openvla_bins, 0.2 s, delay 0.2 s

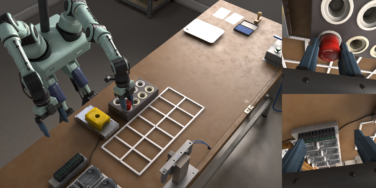R -359 137 1551, 30 82 48, 63 -55 55, 93. L -65 50 1775, 14 78 61, 64 -54 55, 39. Camera 2140, 2 -70 -71

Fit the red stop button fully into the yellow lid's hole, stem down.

128 128 128 128 128 128 253 124 113 108 125 131 125 78
